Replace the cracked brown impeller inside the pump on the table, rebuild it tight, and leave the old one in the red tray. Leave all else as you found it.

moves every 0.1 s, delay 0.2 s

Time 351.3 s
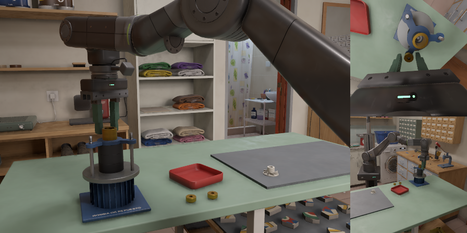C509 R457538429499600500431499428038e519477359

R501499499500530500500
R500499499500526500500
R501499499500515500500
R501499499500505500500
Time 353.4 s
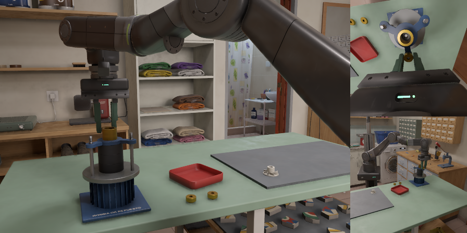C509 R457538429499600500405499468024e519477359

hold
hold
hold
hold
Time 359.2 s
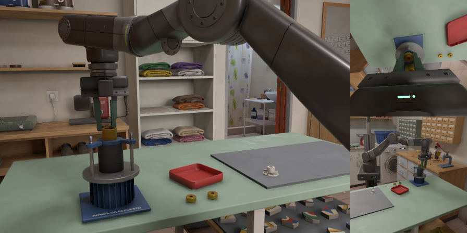C509 R457536429501600499595500532024e518479360

hold
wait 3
R501498499
R501493499
R502488499
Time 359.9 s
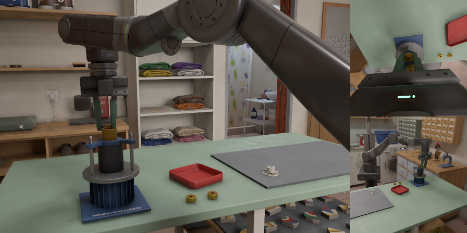C509 R457536429501600499595500532024e518478360

R505481499
R511477499500501500500
R524485498500507500500
R536496498500514500500
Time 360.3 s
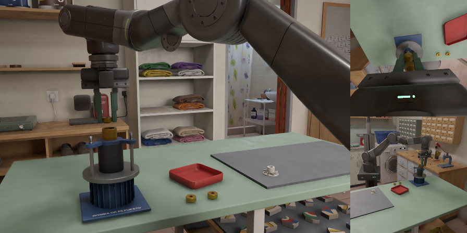C509 R459529429501600499595500531024e520477360

R542500498500517500500
R542501497500517500500
R541502498500517500500
R540503498501518500500
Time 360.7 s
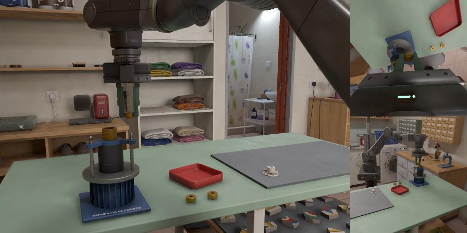C509 R474529429500600498599500511024e529466357

R540503498501518499500
R541502498500517499500
R540503498500517500500
R540503499500518500500
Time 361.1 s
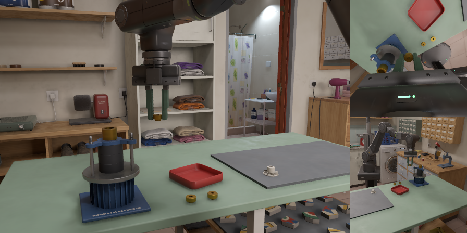C509 R494531428500600499598500480024e543454352

R540502498500518500500
R540503497500517499500
R539503497500517499500
R538505497500517500500
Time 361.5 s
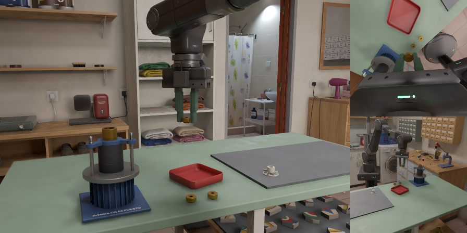C509 R512532428500600499589500454024e553448349

R537510497500518500500
R535517498501518500500
R530524498501517499500
R524530498500517499500
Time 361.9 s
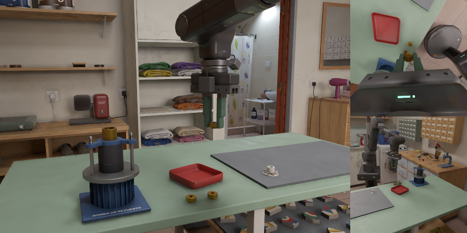C509 R528538427499600499573500432024e560445348

R517535499500518500500
R511537499500518500500
R506537499501517500500
R503538498501516500500
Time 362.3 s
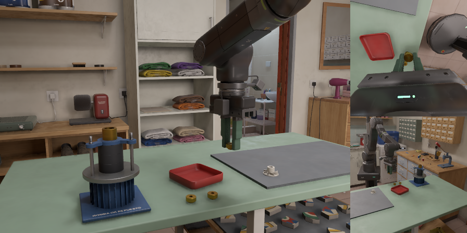C509 R535553427500600499552499414024e560447352

R501536498500514500500
R500533499500510500500
R500527499500505500500
R500521499
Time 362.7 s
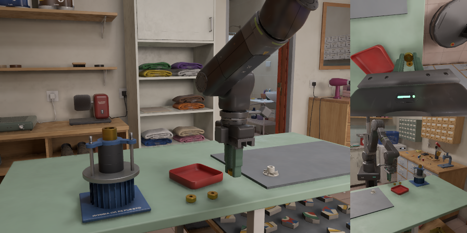C509 R536570427500600499533499405024e557452359

R500513499
R501508499
R501503500
hold
